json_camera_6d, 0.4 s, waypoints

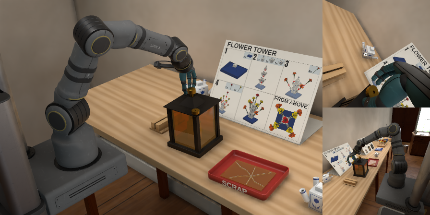R 99 -67 1476, 10 89 45, 44 -45 78, 39, tips 13 13 105, 20 64 106, 5 65 106. Base. Camera 793, -10 -89 -45
{"arm": {"position": [0.099, -0.067, 1.476], "rotation": [-0.893, -0.124, 0.433, 0.440, -0.446, 0.780], "gripper": 0.039, "thumb": [0.013, 0.013, 0.105], "index": [0.020, 0.064, 0.106], "middle": [0.005, 0.065, 0.106]}, "base": [0.000, 0.000, 0.000]}

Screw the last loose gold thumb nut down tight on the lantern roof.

{"arm": {"position": [0.102, -0.065, 1.472], "rotation": [-0.893, -0.123, 0.433, 0.440, -0.445, 0.780], "gripper": 0.030, "thumb": [0.013, 0.020, 0.105], "index": [0.020, 0.058, 0.106], "middle": [0.005, 0.059, 0.106]}, "base": [0.000, 0.000, 0.000]}
